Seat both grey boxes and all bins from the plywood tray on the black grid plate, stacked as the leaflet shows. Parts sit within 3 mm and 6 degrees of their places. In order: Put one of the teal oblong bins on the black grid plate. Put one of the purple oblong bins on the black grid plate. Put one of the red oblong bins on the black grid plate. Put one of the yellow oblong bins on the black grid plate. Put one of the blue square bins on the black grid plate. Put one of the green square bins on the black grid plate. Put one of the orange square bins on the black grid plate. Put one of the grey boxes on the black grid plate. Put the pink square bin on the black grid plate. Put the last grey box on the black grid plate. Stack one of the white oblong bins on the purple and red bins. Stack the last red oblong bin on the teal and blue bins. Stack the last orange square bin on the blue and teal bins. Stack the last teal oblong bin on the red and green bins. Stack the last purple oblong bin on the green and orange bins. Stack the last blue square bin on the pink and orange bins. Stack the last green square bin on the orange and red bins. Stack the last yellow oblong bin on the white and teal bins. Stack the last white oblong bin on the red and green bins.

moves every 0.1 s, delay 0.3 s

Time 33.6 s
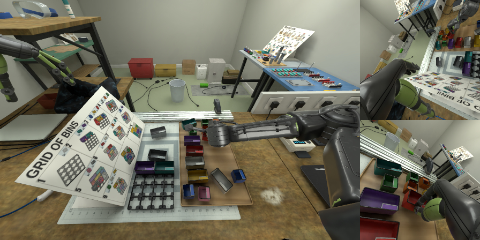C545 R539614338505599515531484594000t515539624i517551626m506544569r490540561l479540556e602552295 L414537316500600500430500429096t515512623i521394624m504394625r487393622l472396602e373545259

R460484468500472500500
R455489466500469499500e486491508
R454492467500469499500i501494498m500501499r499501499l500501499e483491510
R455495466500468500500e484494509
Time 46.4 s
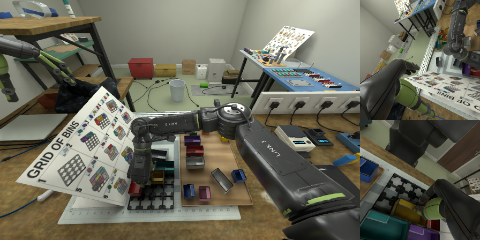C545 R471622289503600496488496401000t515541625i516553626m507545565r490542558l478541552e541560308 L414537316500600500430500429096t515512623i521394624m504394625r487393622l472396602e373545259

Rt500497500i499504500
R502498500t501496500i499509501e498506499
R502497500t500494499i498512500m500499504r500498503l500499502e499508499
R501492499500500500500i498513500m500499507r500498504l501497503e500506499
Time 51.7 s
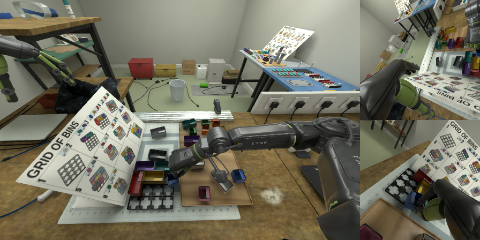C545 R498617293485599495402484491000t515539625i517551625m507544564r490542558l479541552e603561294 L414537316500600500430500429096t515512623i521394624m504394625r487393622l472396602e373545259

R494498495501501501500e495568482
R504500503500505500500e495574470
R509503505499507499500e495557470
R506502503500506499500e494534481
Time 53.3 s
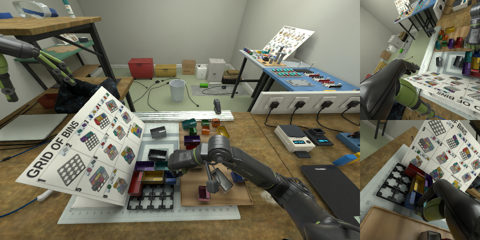C545 R497620294486599498402486514000t515538625i517550625m507544564r490543557l479541552e591609272 L414536316500600500430500429096t515512623i521394624m504394625r487393622l472396602e373545259

R501504499e493508492
R502504498e494507492
R501503498
hold
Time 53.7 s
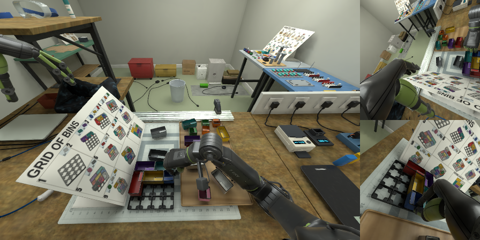C545 R494621296492600498402493516000t515538625i517550625m507544564r490543557l479541552e579616270 L414537316500600500430500429096t515512623i521394624m504394625r487393622l472396602e373545259

R501499499500500500500
hold
hold
hold
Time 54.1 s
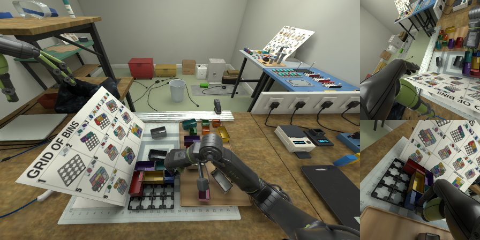C545 R495622297493600499402493516000t515538625i517550625m507544564r490543557l479541552e579618268 L414537316500600500430500429096t515512623i521394624m504394625r487393622l472396602e373545259

hold
R501499499500500500500e502498503
Re505495505
Re507493506
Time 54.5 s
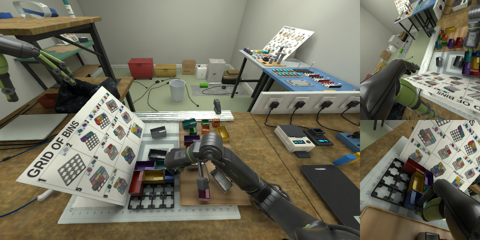C545 R495622297493600500402493517000t515538625i517550625m507544564r490543557l479541552e578617269 L414536316500600500430500429096t515512623i521394624m504394625r487393622l472396602e373545259

hold
hold
hold
hold
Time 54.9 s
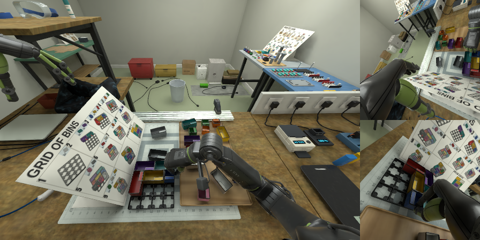C545 R495622297493600499402494517000t515538625i517550625m507544564r490543557l479541552e580616271 L414536316500600500430500429096t515512623i521394624m504394625r487393622l472396602e373545259

hold
R501500499500499500500
Re494505496
R501501499
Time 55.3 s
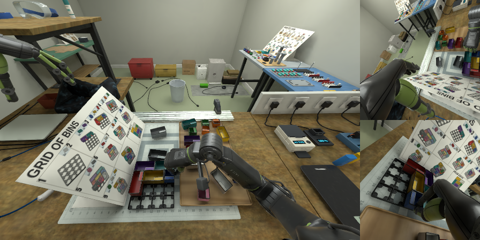C545 R495622297493600499402493517000t515538625i517550625m507544564r490543557l479541552e580616271 L414537316500600500430500429096t515512623i521394624m504394625r487393622l472396602e373545259

Re493506493
R501501499
hold
hold
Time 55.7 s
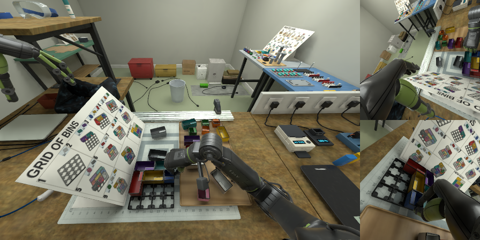C545 R495622297493600499401493516000t515538625i517550625m507544564r490543557l479541552e579617270 L414537316500600500430500429096t515512623i521394624m504394625r487393622l472396602e373545259

L502498498
Rt501508498i500497499
R500500497500497501500t500503499i500499500
R500499497500495501500t500499500i500501500
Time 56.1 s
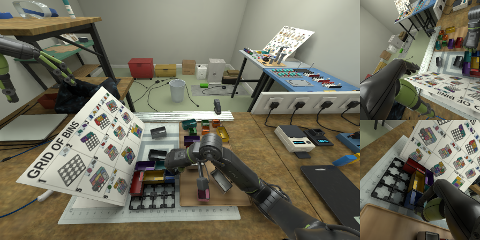C545 R495622297494600500401494516000t515538625i517550625m507544564r490543557l479541552e578618268 L414537316500600500430500429096t515512623i521394624m504394625r487393622l472396602e373545259

R501499498499494500500t501497500i500503501
R502498499500494500500t501495500i500505501
R502498500500492500500t501492499i498517501m500499504r500498503l500500503
R503496499500491500500t500495499i498512500m500500506r500498504l500499503
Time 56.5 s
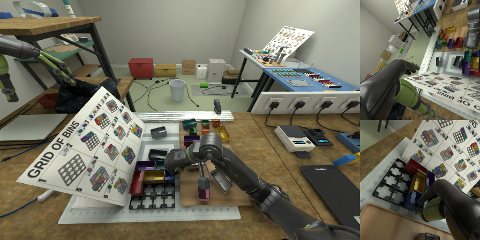C545 R495622297493600499401493511000t514536625i517550625m507544564r490543557l479541552e578618269 L414537316500600500430500429096t515512623i521394624m504394625r487393622l472396602e373545259

R502492499500489500500t500501500i499506499m500500506r500497504
R501488499500487500500i500499499m500500502r500499505l501498503
R501481499500485500500m499500502l501498503
R502475500500484500500m499500502r500501504
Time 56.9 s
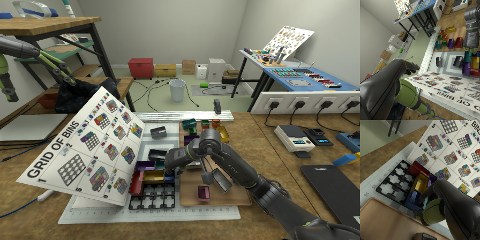C545 R496621297494600498400494499008t515530624i515562626m507544569r490541560l478540555e578616271 L414537316500600500430500429096t515512623i521394624m504394625r487393622l472396602e373545259

R502472500500485500500r500500502l500500502
R502473500500486500500m500500502r500500501
R501476499500489500500m500500502
R500482499499492500500l500501501e495486516
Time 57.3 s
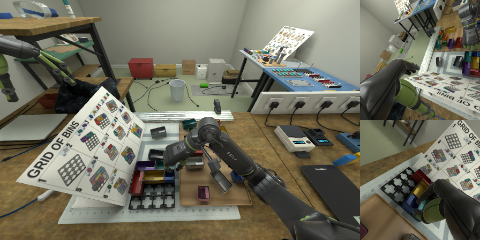C545 R496613297494600497403494477004t515533625i516560626m506544572r490540565l479538558e576611279 L414537316500600500430500429096t515512623i521394624m504394625r487393622l472396602e373545259

R500489499e499490510
R501496499500499500500
hold
hold
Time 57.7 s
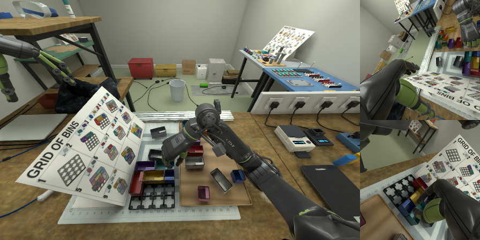C545 R496604297495600496407494463004t515533625i516560625m506544574r490540566l479539559e572605287 L414537316500600500430500429096t515512623i521394624m504394625r487393622l472396602e373545259

hold
hold
hold
R500499499
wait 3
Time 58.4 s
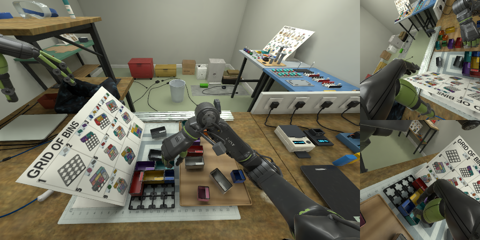C545 R496604297495600496408494462004t515533625i516560625m506544574r490540566l479539560e573604288 L414537316500600500430500429096t515512623i521394624m504394625r487393622l472396602e373545259

hold
R501499499500499501500
R500499497499498502500
R500498496498497503500e503499501
R500496495498496505500e506497502
R499495494498494506500e506497501
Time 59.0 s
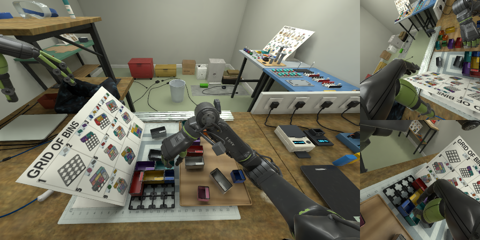C545 R495604297494600496408493462004t515533625i516560625m506544574r490540566l479539560e572604288 L414537316500600500430500429096t515512623i521394624m504394625r487393622l472396602e373545259

R499494492497493507500e506496501
R498493492495493508500e508496501
R498491491494493510500e509496500
R498488491494493512500e510496500
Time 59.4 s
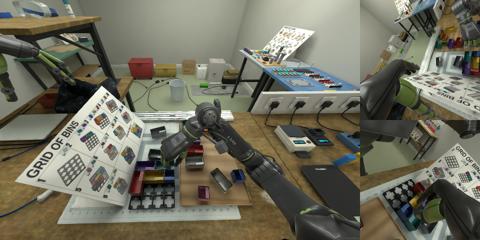C545 R494602295488599493411486456004t515533625i516560625m506544574r490540566l479539560e574603288 L414536316500600500430500429096t515512623i521394624m504394625r487393622l472396602e373545259

R499486491494493514500e512495500
R499484492493493515500e512494500
R498481495491495516500e513493500
R498478497490497518500e514493499
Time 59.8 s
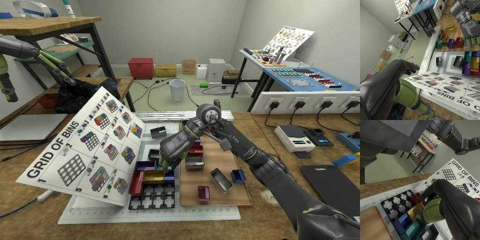C545 R492598291475595483419470449004t515533625i516560625m506544574r490540566l479539560e578601289 L414536316500600500430500429096t515512623i521394624m504394625r487393622l472396602e373545259

R499475500490499519500e515493499
R500471505490501520500e516492499
R501470510489504520500e516491498
R502468517488508520500e517490497
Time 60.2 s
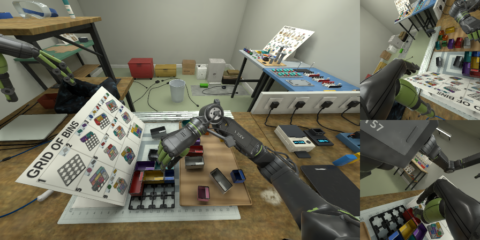C545 R490590289455584470434446448004t515533625i516560625m506544574r490540566l479539560e584598288 L414536316500600500430500429096t515512623i521394624m504394625r487393622l472396602e373545259

R503468524488511520500e517490496
R504468532488515519500e517490496
R506469541488519518500e516490496
R509472550488522517500e516489496
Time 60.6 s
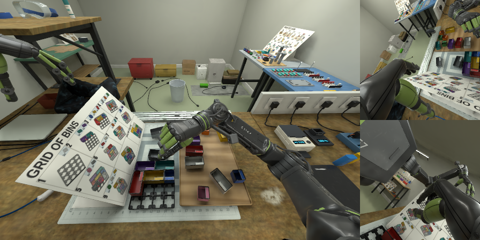C545 R489576293431562462451422462004t515533625i516560625m506544574r490540566l479539560e591594288 L414536316500600500430500429096t515512623i521394624m504394625r487393622l472396602e373545259

R511477559489526515500e514488497
R514483567489529512500e512489498
R518490573490532508500e509489500
R521499579491535503500e507489501
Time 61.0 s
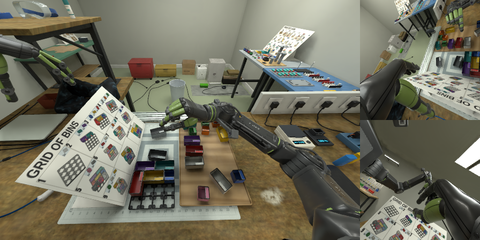C545 R491563311409534475468406488004t515533625i516560625m506544574r490540566l479539560e598589286 L414536316500600500430500429096t515512623i521394624m504394625r487393622l472396602e373545259

R525508582492536498500e504487504
R528518580491536492500e501488506
R531528576490534486500e499488507
R534536568490530481500e497488508
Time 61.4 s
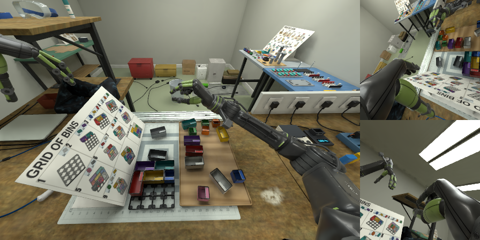C545 R498558345404522516480403514004t515533625i516560625m506544574r490540566l479539560e603584286 L414536316500600500430500429096t515512623i521394624m504394625r487393622l472396602e373545259

R535540557489526478500
R535543545488521475500e495487509
R533543532486515474500e494486510
R531542520485508473500e493489509
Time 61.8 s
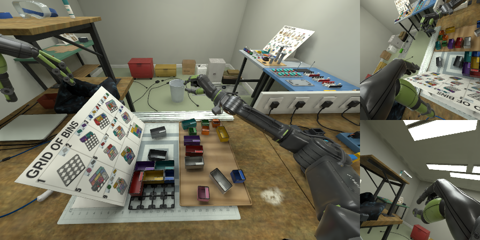C545 R512570379427543553475411538004t515533625i516560625m506544574r490540566l479539560e603577289 L414536316500600500430500429096t515512623i521394624m504394625r487393622l472396602e373545259

R529539511484503474500e493489508
R527534502484499476500e493487509
R524528494484494478500e494485508
R520521489485490481500e494485507
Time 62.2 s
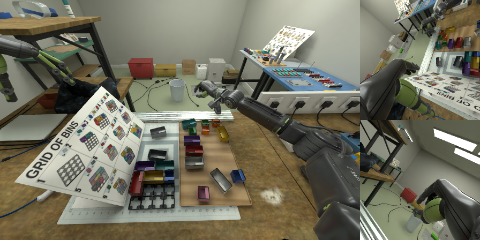C545 R528591394463576554457434562004t515533625i516560625m506544574r490540566l479539560e601572292 L414536316500600500430500429096t515512623i521394624m504394625r487393622l472396602e373545259

R516515485486487485500e494486506
R513509482487485488500e494486506
R511503480489484491500e495487506
R508498480491483494500e495489505
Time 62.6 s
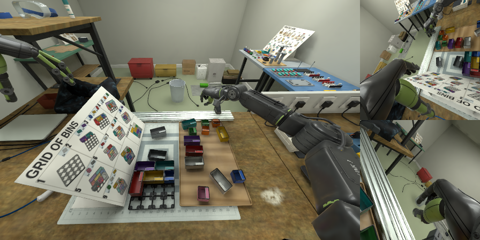C545 R539605392487594532436468570004t515533625i516560625m506544574r490540566l479539560e599566295 L414536316500600500430500429096t515512623i521394624m504394625r487393622l472396602e373545259

R506494481492482496500e493489506
R504492482493482498500e493488505
R503489483495483501500e494489506
R503487484496483502500e494491504
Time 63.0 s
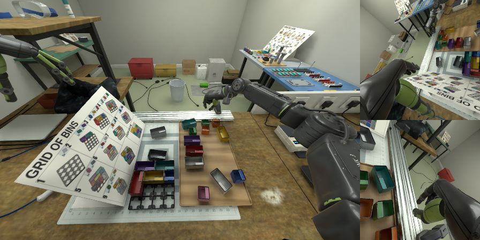C545 R544607384496599514418489556004t515533625i516560625m506544574r490540566l479539560e598560297 L414536316500600500430500429096t515512623i521394624m504394625r487393622l472396602e373545259

R502486486498485503500e495492504
R501486488499487504500e496492503
R501488489499488504500e495494503
R500487491500490503500
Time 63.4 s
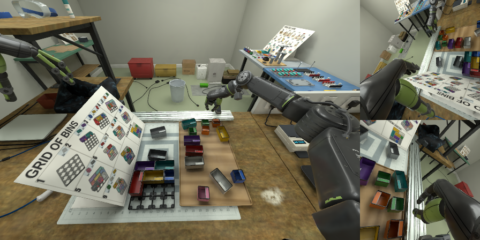C545 R545603376493600504406492533004t515533625i516560625m506544574r490540566l479539560e596556298 L414536316500600500430500429096t515512623i521394624m504394625r487393622l472396602e373545259

R500490493500492503500
R501492494500493503500
R501494495500495502500
R501496497e498496501
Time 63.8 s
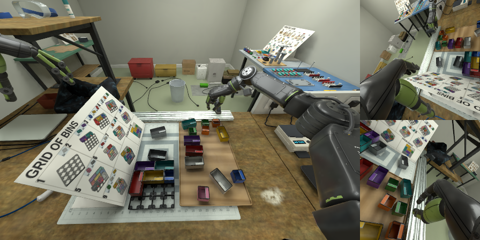C545 R545598372488599502402487516004t515533625i516560625m506544574r490540566l479539560e596553299 L414536316500600500430500429096t515512623i521394624m504394625r487393622l472396602e373545259

hold
hold
hold
R501506498t500504499i500497499
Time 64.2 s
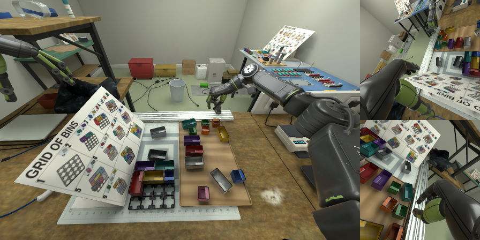C545 R545596371485599501402485508004t515533625i516560625m506544574r490540566l479539560e595552299 L414536316500600500430500429096t515512623i521394624m504394625r487393622l472396602e373545259

R500514498t500508498i501493498m500500498r500501498l500500498
R501521498t500503499i500498499m500499500r499500500l501500500
R501525499t500505499i500496499m500500498r500500498l500500499
R501526499t500503499i500497499m500500497r500500497l500500497
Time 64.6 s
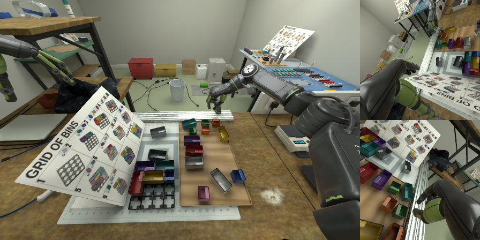C545 R545596371485599501402485509003t515534625i516560625m506544574r490540566l479539560e595552299 L414536316500600500430500429096t515512623i521394624m504394625r487393622l472396602e373545259

R500524498m500500497l500500497
R501519498t499495501i499504501m500500502r500500502l500500502
R501514498i499504502r500501503l500500502
R500508498m500500502
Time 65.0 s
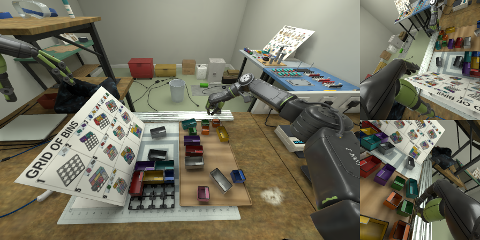C545 R545607371485599501402485509000t516540623i516554624m506544572r490540564l479539558e594558299 L414536316500600500430500429096t515512623i521394624m504394625r487393622l472396602e373545259

R500502498t500498501m500500501r500500501l500500501
Rm500500501
hold
R501500499
